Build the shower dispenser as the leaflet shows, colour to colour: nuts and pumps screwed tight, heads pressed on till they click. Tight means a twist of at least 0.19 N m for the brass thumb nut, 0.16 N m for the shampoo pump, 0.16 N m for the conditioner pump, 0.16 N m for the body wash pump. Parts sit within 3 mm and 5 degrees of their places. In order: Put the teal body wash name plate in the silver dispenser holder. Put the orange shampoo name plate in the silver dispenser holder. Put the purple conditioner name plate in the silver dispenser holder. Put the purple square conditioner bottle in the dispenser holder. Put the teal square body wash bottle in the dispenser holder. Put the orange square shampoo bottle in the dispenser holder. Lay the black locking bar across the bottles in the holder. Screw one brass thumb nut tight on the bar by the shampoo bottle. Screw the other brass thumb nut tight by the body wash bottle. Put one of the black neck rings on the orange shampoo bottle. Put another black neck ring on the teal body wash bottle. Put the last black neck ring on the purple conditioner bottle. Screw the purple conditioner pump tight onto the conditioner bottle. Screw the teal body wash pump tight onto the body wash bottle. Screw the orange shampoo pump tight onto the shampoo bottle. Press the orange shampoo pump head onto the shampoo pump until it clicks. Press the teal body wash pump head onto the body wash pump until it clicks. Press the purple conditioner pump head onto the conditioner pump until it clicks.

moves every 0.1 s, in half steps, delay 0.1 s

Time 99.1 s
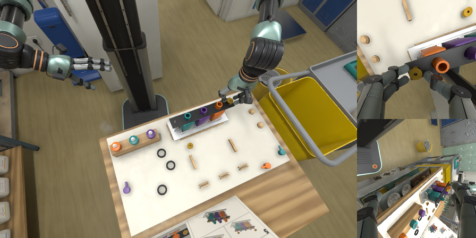C567 R433625340574565516565424510126t500425646i512574647m488574647e368584407 L557636327499600500403499477027t500522646i512478647m488478647e569564404

L498500501502466499500
hold
hold
L497498500499500498500t500497500i500503500m500503500
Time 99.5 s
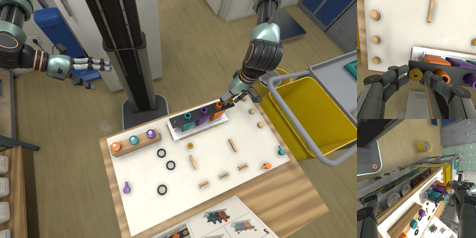C567 R433625340574565516565424510126t500425646i512574647m488574647e368584407 L557637327500600500412500453027t500522646i512478647m488478647e568565404

Lt500495500i500505500m500505500
L497498503t500495500i500505500m500505500
L497498503500508500500t500495500i500505500m500505500
L498498501500544500500t500499500i500501500m500505500
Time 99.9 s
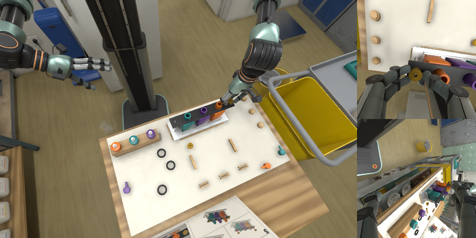C567 R433625340574565516565424510126t500425646i512574647m488574647e368584407 L557637327500600500412500453020t500519646i512482647m488482647e568564405

L498498501500584500500t500498499m500501499
L497498503500604500500t500494497i500505498m500503498
L497498503498610501500t500490496i500508497m500505497
L498498501498608501500m500505498
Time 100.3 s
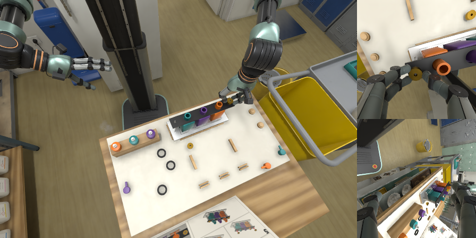C567 R433625340574565516565424510126t500425646i512574647m488574647e368584407 L557637328500600500401500513018t500518645i512481647m488484646e569563405

L498498501500608500500i500509497
L497498500500610500500t500493498i500508498
L497498500500612500500t500492498m500505499
L497496500500610500500
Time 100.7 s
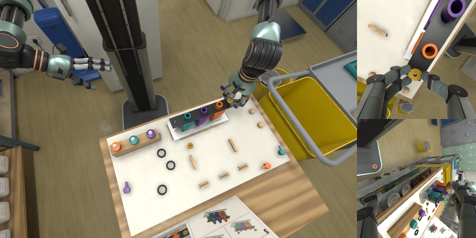C567 R433625340574565516565424510126t500425646i512574647m488574647e368584407 L558637328499600500441500580017t500517645i512482647m488484646e569563405

L497496500500608500500t500491497i500509497m500506498
L497498500500610500500t500490496i500511496m500507497
L497498500500610500500m500508497
L496498501500610500500
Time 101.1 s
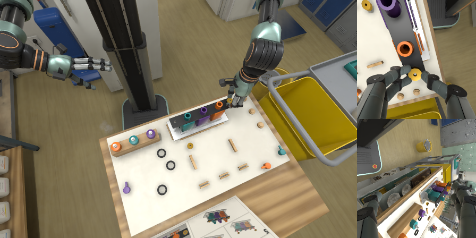C567 R433625340574565516565424510126t500425646i512574647m488574647e368584407 L558637328500600500507500600016t500517646i512482647m488484646e569563405

L496498501500610500500m500507498
L496498501500608500500
L496498501500608500500
L496498501500610500500
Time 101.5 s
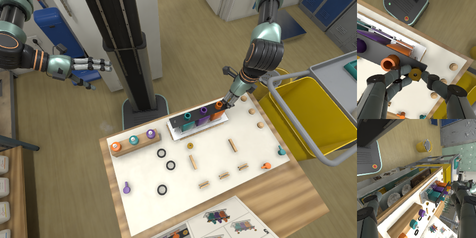C567 R433625340574565516565424510126t500425646i512574647m488574647e368584407 L558637327500600500583500555016t500517645i512482647m488485646e569564404

L496498501500608500500
L496498501500610500500
L497498503500610500500
L497498503502610499500
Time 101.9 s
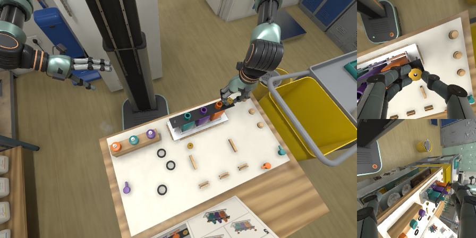C567 R433625340574565516565424510126t500425646i512574647m488574647e368584407 L558637327500600500599500489016t500517645i512482647m488485646e569564404

L497498503502608499500
L497498503500606500500
L497498503500608500500
L497498503500610500500
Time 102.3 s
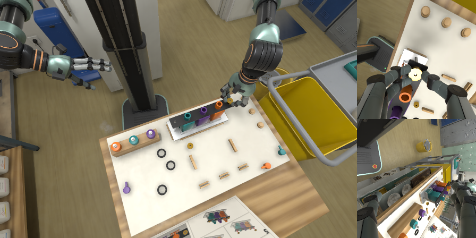C567 R433625340574565516565424510126t500425646i512574647m488574647e368584407 L558637327500600500561500421016t500517645i512482647m488485646e568565404

L498498501500602500500
L500498503500566500500
hold
hold
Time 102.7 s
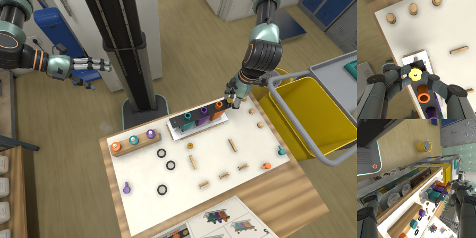C567 R432625340574565516565424510126t500425646i512574647m488574647e368584407 L557637327500600500496500400016t500517646i512483647m488485646e568565404

hold
Lt500495498i500505498m500503499
Lt500501500i500501500m500501500
Lt500501500i500498500m500498500
L500498500500490497500t500502500i500497500m500497500
L500496500500452497500t500503500i500496500m500495500
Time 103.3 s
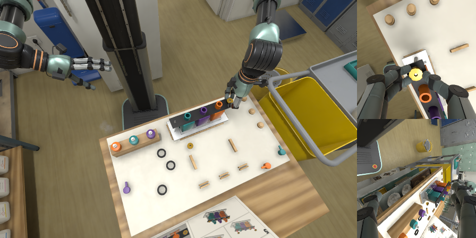C567 R433625340574565516565424510126t500425646i512574647m488574647e368584407 L557637327501600500499500400020t500519646i512481647m488483646e568565404

L501492502500412500500
L501492502498392501500t500502500
L500494500500390500500m500498500
L498496501500386500500
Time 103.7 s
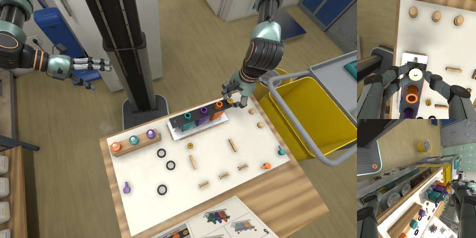C567 R433625340574565516565424510126t500425646i512574647m488574647e368584407 L558636327501600500556500417026t500522646i512478647m488480646e569563404

L498496501500382500500
L498498504500384500500
L497498503500382500500
L497498503500380500500
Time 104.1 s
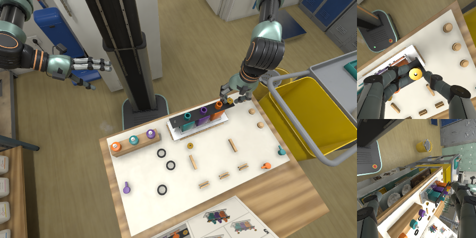C567 R433625340574565516565424510126t500425646i512574647m488574647e368584407 L558636327500600501600500499027t500522646i512478647m488479646e570563404

L498498501500380500500
L498498501500384500500
L498498501500386500500
L497498503500386500500
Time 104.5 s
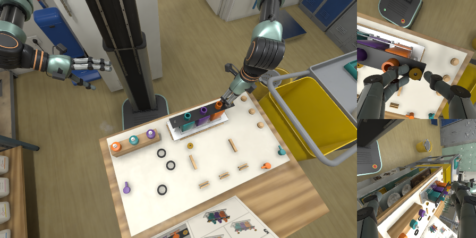C567 R433625340574565516565424510126t500425646i512574647m488574647e368584407 L558636328500600500565500576027t500522646i512478647m488479646e570562404

L496498501500384500500
L496498501500382500500
L496498501500384500500
L496498501500382500500
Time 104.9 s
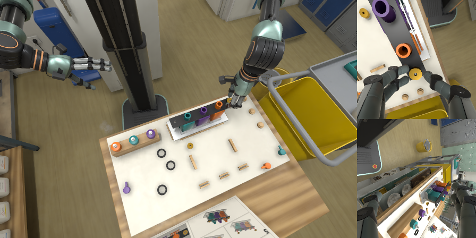C567 R433625340574565516565424510126t500425646i512574647m488574647e368584407 L557636328499600500485500599027t500522646i512478647m488479646e570561404

L497498500500384500500
L497498500500384500500
L497498500500382500500
L497500500500382500500
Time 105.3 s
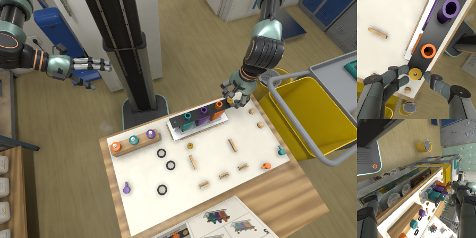C567 R433625340574565516565424510126t500425646i512574647m488574647e368584407 L557636328499600500422500562027t500522646i512478647m488479646e570561404

L499502498500380500500
L499502498500384500500
L499504498502386499500
L499504498502416499500
